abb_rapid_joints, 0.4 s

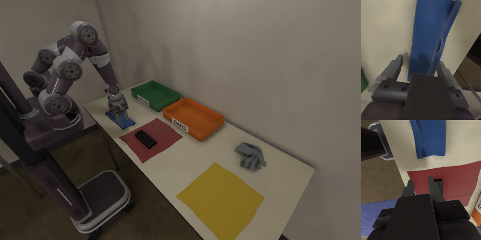R joints 0 40 -8 145 -165 -3 75, 327 -185 115, 0 1 -100, 100 0 0, 38. L joints -30 47 9 107 0 17 -60, 391 0 65, 0 0 -100, -100 0 0, 90. Torso joints 805. Base. Camera 28 -1043 760, 53 58 -62, 72 -69 -3
T_ROB_R: MoveAbsJ [-0.3,39.9,-8.3,145.1,-164.9,-3.1,75.2], vmax, fine, tool0;
T_ROB_R: g_MoveTo 38.0;
T_ROB_L: MoveAbsJ [-29.9,46.6,9.4,106.7,-0.2,17.3,-60.1], vmax, fine, tool0;
T_ROB_L: g_MoveTo 90.0;
Set_torso [805.4];
Set_base [0.0,0.0,0.0];

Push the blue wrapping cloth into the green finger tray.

T_ROB_R: MoveAbsJ [-0.3,39.9,-8.4,145.2,-165.4,-3.1,75.7], vmax, fine, tool0;
T_ROB_L: MoveAbsJ [-30.1,49.6,10.3,104.8,-0.3,15.2,-59.7], vmax, fine, tool0;
T_ROB_L: g_MoveTo 79.5;
Set_base [0.0,0.2,0.0];
